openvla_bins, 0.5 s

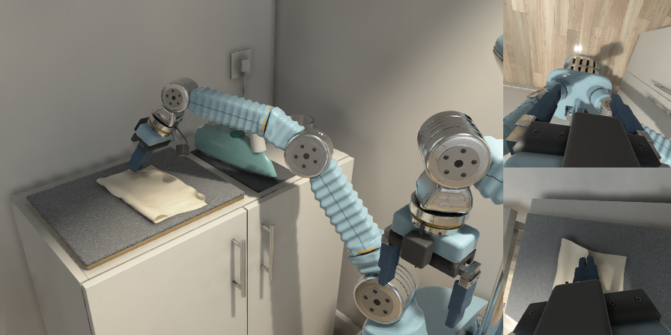R -286 -8 1191, -56 70 43, 40 -22 89, 2. L 231 174 664, 0 88 48, -66 -36 66, 94. Camera 1428, 0 -88 -48

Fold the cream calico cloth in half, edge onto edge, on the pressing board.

132 127 138 126 127 127 15 128 128 128 128 128 128 255
